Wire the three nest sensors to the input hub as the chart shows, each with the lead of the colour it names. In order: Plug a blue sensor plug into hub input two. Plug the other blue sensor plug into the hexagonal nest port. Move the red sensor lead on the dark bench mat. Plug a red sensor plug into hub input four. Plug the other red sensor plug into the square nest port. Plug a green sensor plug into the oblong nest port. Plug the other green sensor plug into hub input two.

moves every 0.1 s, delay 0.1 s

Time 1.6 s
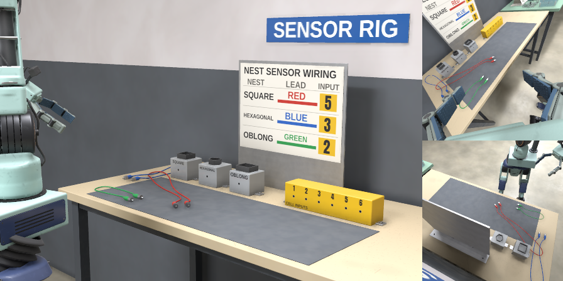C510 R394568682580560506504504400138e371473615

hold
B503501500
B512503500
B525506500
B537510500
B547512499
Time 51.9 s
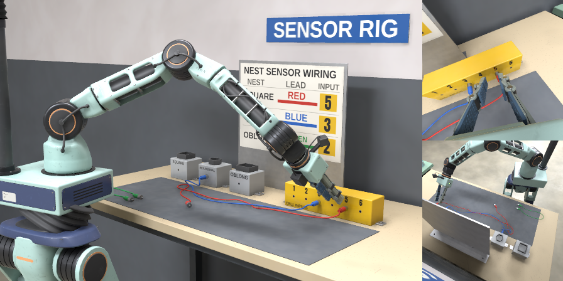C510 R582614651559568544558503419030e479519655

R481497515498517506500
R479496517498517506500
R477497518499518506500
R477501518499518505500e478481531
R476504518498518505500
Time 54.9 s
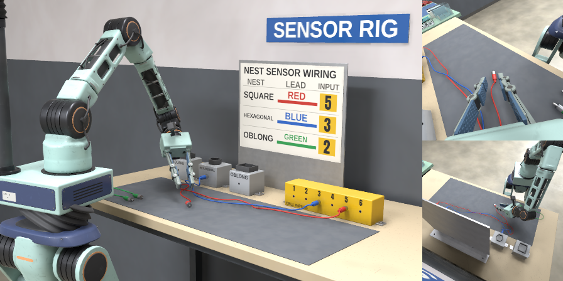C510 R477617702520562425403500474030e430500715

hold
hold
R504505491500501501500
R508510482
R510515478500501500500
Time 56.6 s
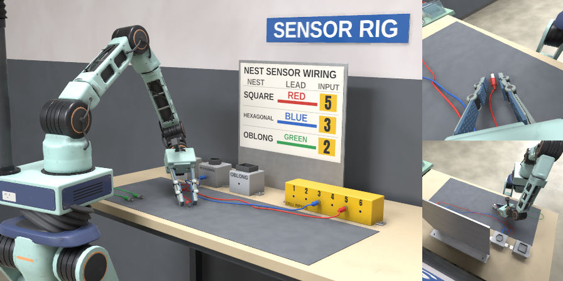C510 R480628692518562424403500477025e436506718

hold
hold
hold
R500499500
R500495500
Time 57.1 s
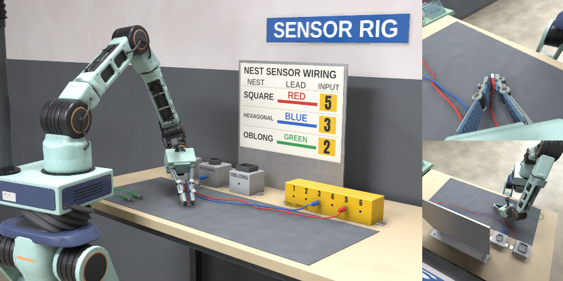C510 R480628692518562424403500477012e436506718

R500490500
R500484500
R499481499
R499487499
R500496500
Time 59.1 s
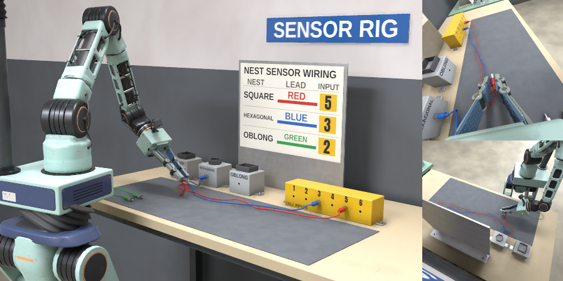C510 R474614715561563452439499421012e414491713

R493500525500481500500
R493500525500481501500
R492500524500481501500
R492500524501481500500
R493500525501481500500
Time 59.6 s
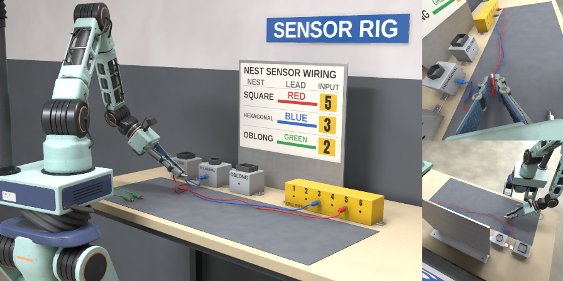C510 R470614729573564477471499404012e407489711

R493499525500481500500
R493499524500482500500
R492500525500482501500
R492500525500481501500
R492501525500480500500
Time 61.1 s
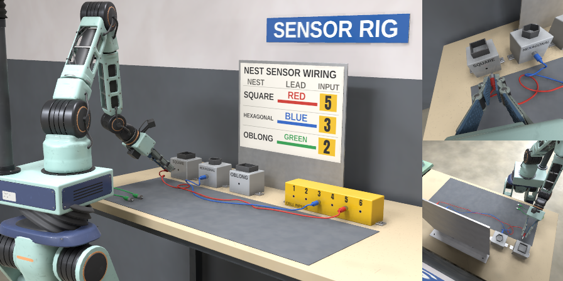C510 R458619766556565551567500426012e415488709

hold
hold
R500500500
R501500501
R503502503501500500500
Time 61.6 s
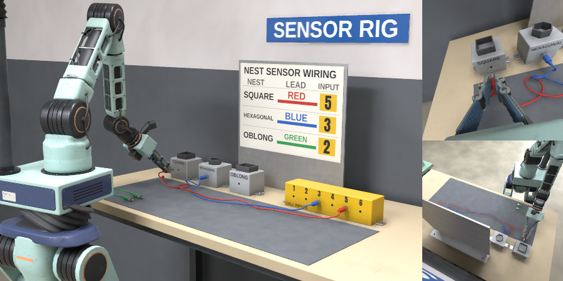C510 R458620768553566554572500430012e419489709

R506504504501499499500e511506503
R507503505501499499500e514506501
R507502505e512504500
R505501505e509503499
R504500504e508502498
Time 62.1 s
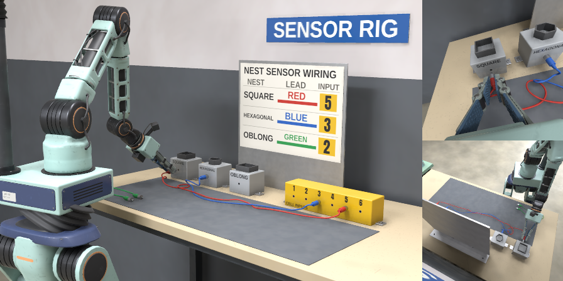C510 R461622770553564555572500431012e424491709

R504500504e508501498
R505499505e508501498
R506499506e509502498
R508499507e509502498
R510499509e509503499
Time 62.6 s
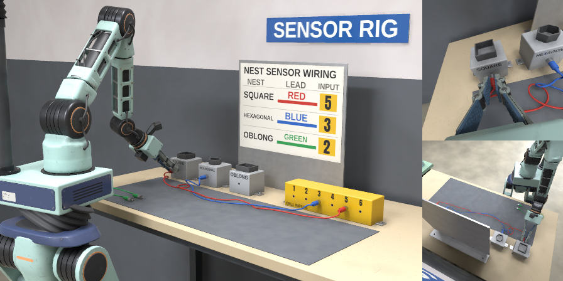C510 R462622772553565555572500431012e428492708

R511499511e509504499
R510499510e507504500
hold
hold
R504500503e507504501
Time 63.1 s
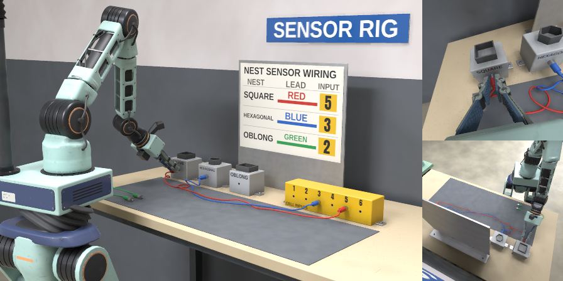C510 R463622773552566554572500431012e430492707

R500500499e511504499
R499500498e509503499
hold
hold
R500500499500500500517
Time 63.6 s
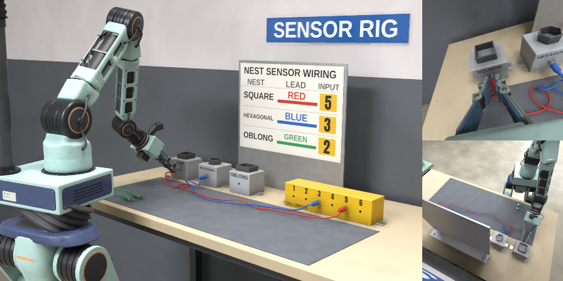C510 R463622773553564556572500431012e433493706

hold
hold
hold
hold
hold
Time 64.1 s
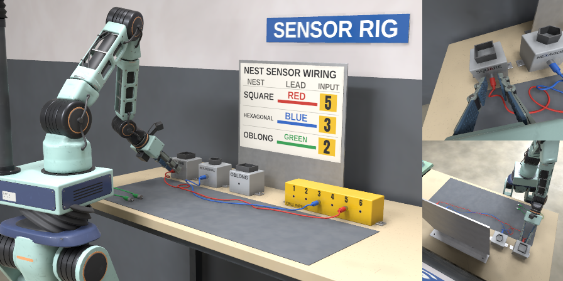C510 R463622773553564556572500431030e433493706

R496493496
R492485491500501500500
R489484487500505500500
R487488484500509500500
R486491482500513500500
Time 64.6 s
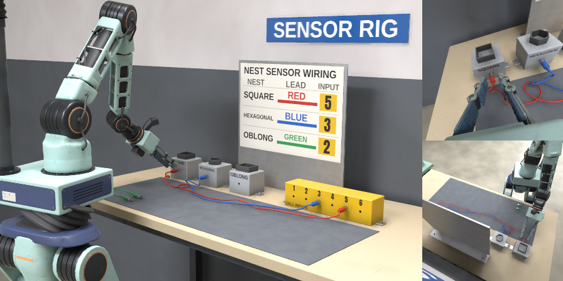C510 R460616768555564553569500427030e429489703

R485492479500515500500
R485494478500517500500
R484496476500519500500
R483497476499519500500
R483498474499519500500
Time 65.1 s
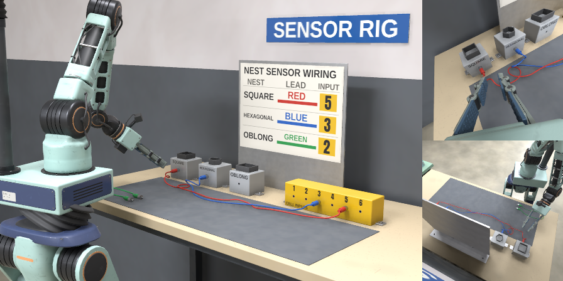C510 R451613756569564534544501410030e419486704

R483499473500519500500
R483499473500520500500
R482500474499520500500
R482501473499520500500
R482502473500519500500
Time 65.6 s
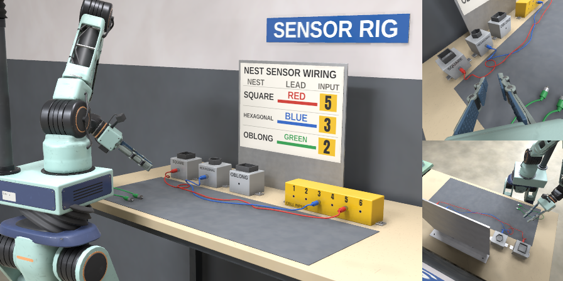C510 R442612742576564508510500401030e412487707

R482502473500520500500
R483503474500520500500
R484504475499519500500
R484504476499519501500
R484504476500520501500e486503504
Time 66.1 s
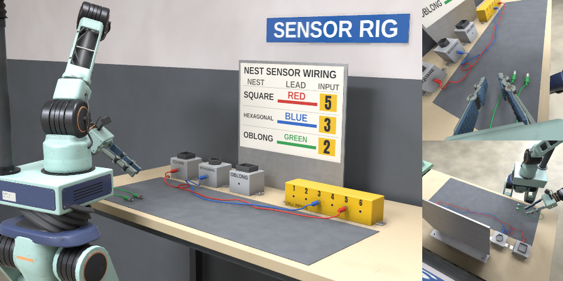C510 R431613726573564477471500404030e408490713

R486505478500519500500e475500502
R485505480500518500500e474500502
R487505482500518500500e480501503
R489506484500516501500e485503503
R491506486500514501500e489503503
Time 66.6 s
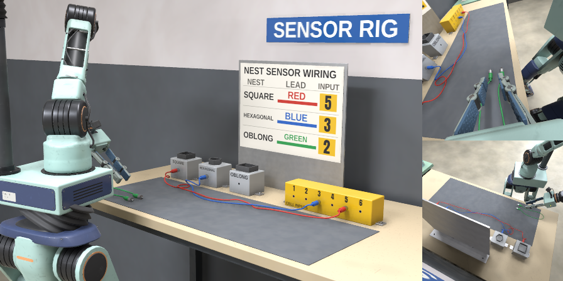C510 R424616716562564454441500420030e397491714

R493506489500511500500e492503504
R496504494500506500500e496503503
Re499501501
hold
hold
R508504494
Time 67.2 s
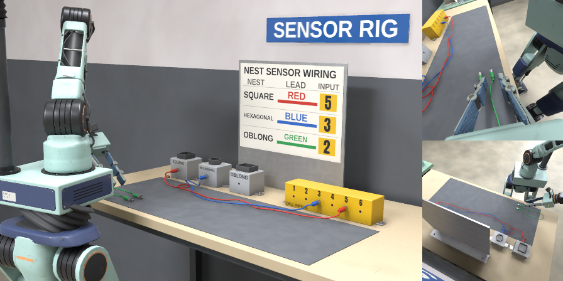C510 R422617713557564448432500426030e394492716

R516508488
R519512486500501500500e500504504
R517515488e495506506
R512515491e493508508
R506513496e492508508
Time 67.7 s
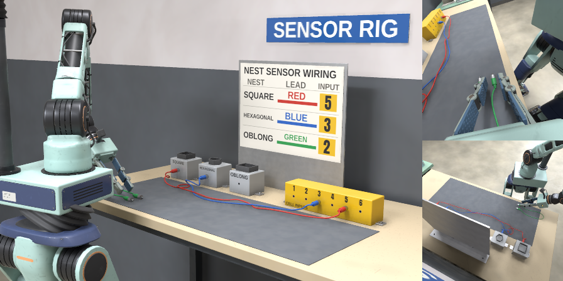C510 R429622707556564448432500427030e395494717

R502510498e493507506
R500506500e496504503
Re498502501
hold
hold
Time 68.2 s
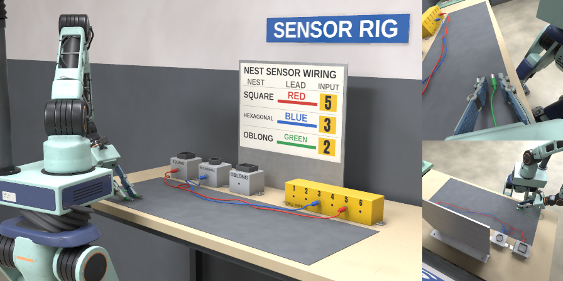C510 R431627706556564448432500427030e392497720

R500500500500500500471
hold
hold
hold
hold
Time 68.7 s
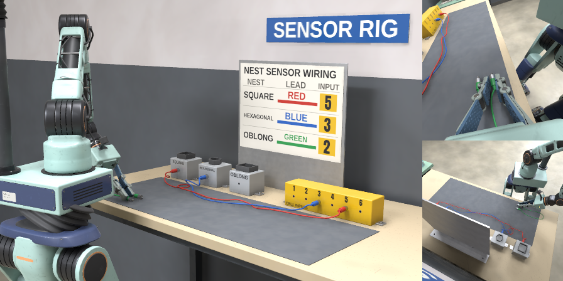C510 R431627706556564448432500427013e392497720

hold
R500498500
R500493500
R499487499
R499481499
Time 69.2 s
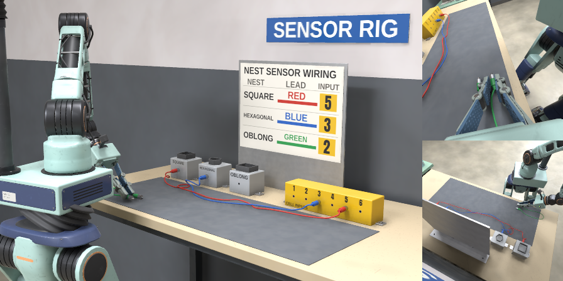C510 R431624706556564448432500427013e392494718

R500483500
hold
R501498500499500500500
R500500500
hold
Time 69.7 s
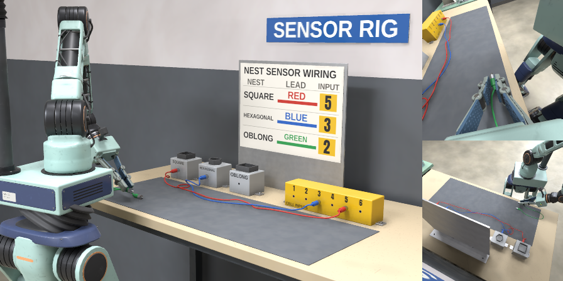C510 R431619706556564448432500427013e393491714

hold
hold
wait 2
R511494507499497503500
R522488514498495506500
R530488518498493508500
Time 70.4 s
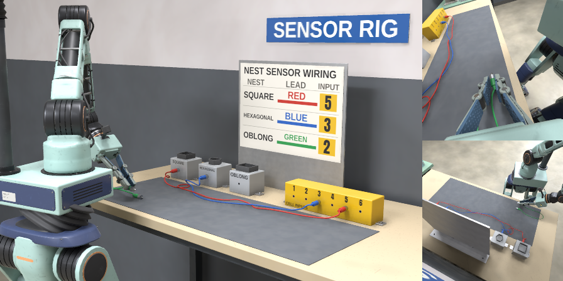C510 R434618708556565449434497425013e394490713

R535491519499490508500
R540493521500488508500
R542495520501486508500
R544496518501484508500
R545496516502483508500
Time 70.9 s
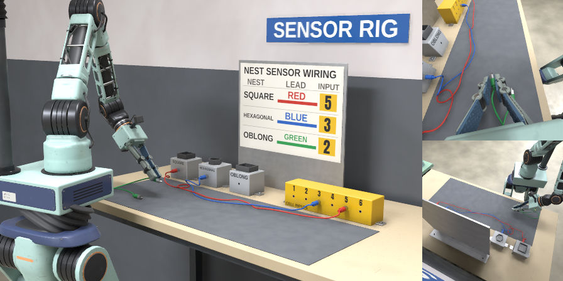C510 R457614719554575461455485412013e407484705

R545496514503483508500
R545496512504483507500
R542495510504483506500
R541495507504482506500
R539496504505482506500
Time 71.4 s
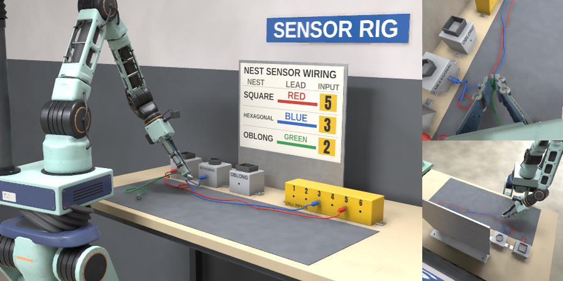C510 R478612724552583480484486402013e415481697

R539498502505482505500
R535499500506482504500
R532500498506482503500
R530501495507482501500
R529503494507482500500
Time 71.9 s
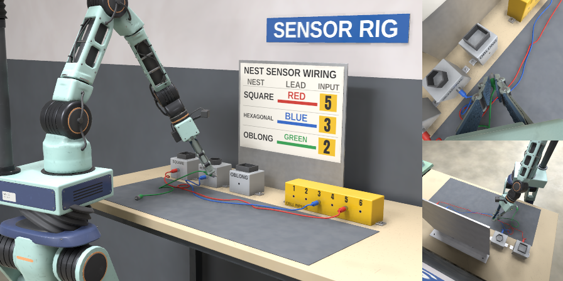C510 R498611724547588505518496402013e424479687

R523506492507483500500
R518507491507484499500e501508519
R514508490507484497500e497512532
R513507491507484493500e504516530
R512508490507486490500e512518525
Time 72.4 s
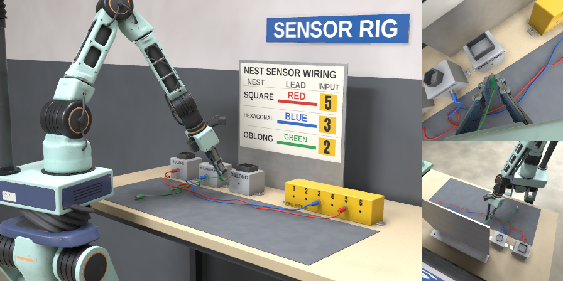C510 R509615719543584531548508413013e429482691

R508509491507487488500
R504509495506488487500
R502508497505490487500
R500506498505492488500
R499505499504494490500
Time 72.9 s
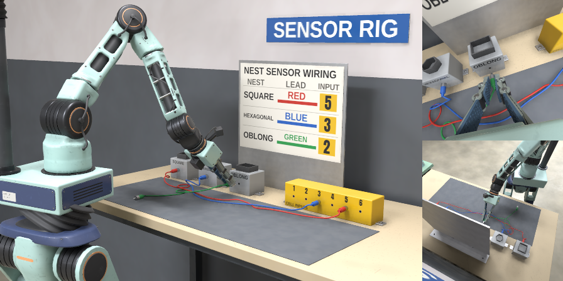C510 R512620716552569551568504426013e437493703

R499503500502497494500
R499502500501499498500
hold
hold
R502501503
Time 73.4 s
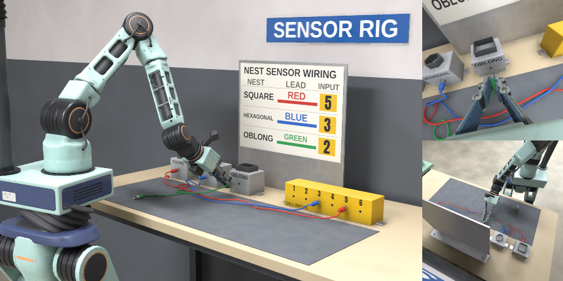C510 R511621716555563555571501429013e442499707

R505501505499500500500
R506501506
R505501506
R504501504
R503500503
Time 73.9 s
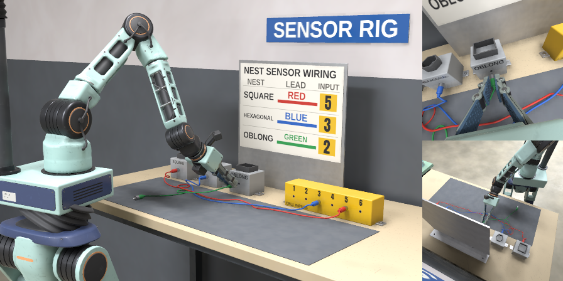C510 R514621718554564554571500429013e442499707

R504499504
R505499506
R505499506
R507498507
R509498510
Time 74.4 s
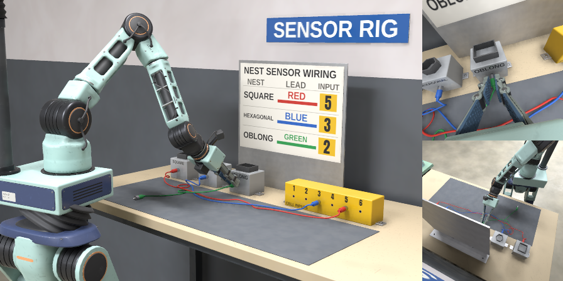C510 R515621720554565554571500429013e441499708

R510499511
R509499510
hold
hold
R503499503
R500500500
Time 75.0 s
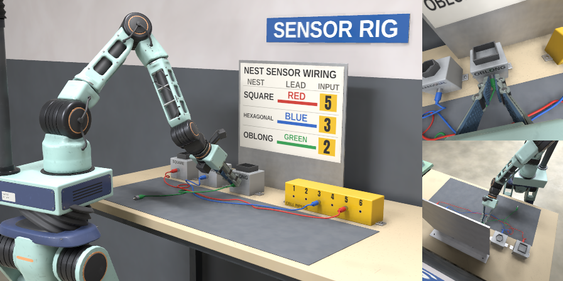C510 R517621721554566553571500429013e441499707

R499500499
hold
hold
R499500500500500500517
hold
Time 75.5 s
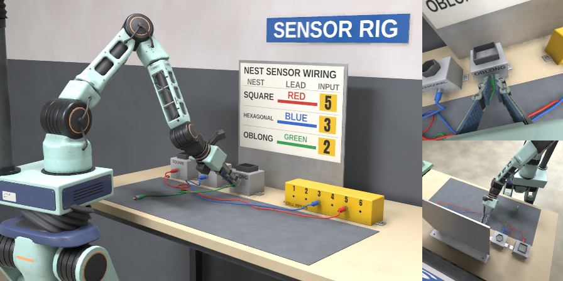C510 R517621721555564554571500429013e442500708

hold
hold
hold
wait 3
R496492496
R492485492500499500500
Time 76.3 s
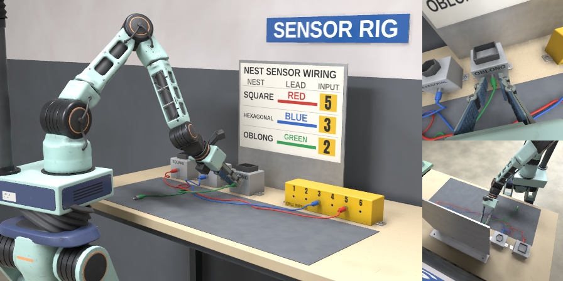C510 R516621721554564554571500429030e441498707

R490485492500496500500
R491489494499493501500
R490492496498490501500
R489492496498488501500
R488494497499486501500
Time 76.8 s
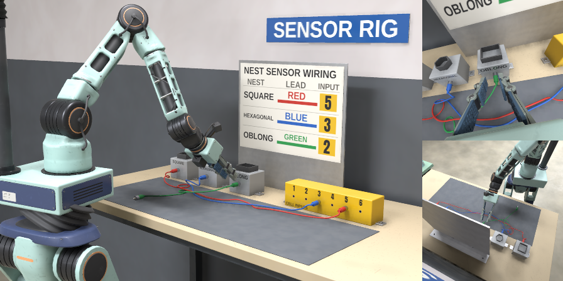C510 R511614718549565558577499436030e439493701

R488495498499485501500
R488496498498484501500
R488496499498483501500
R487498499498482501500e508504498
R487499499498482501500
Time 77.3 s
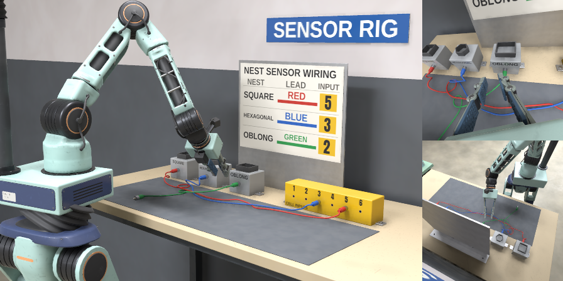C510 R504611717529567568592499461030e442491695

R487500500498482501500
R487499500498481500500
R486500500498481500500
R486501501498481500500
R486501501499481500500
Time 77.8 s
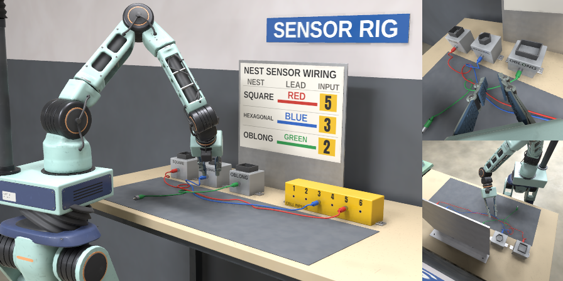C510 R497611716504570571600499495030e446493695

R486500501499481500500
R486501500498482500500
R486501501498481500500e503508508
R486501502498481500500
R486502501498481500500
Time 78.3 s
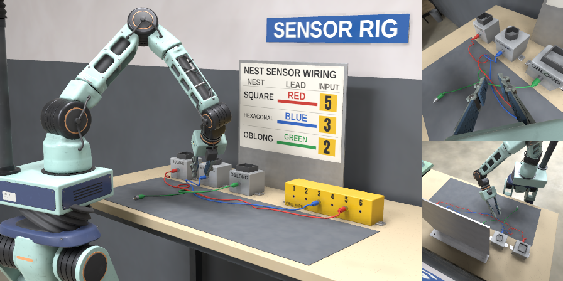C510 R489611717479572566595499531030e448497697

R486502500498481499500
R486501501498481499500
R485501501499481499500
R485502501499482499500
R486502500498482499500
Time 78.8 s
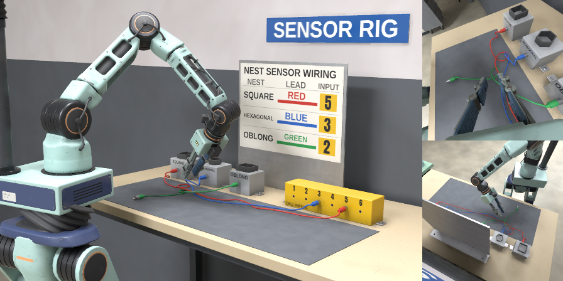C510 R481612717459575552578499562030e448499700

R486501500498481499500
R486501501499481499500
R486501501499481499500e493504511
R486501500499482498500e492503511
R486502500499482498500
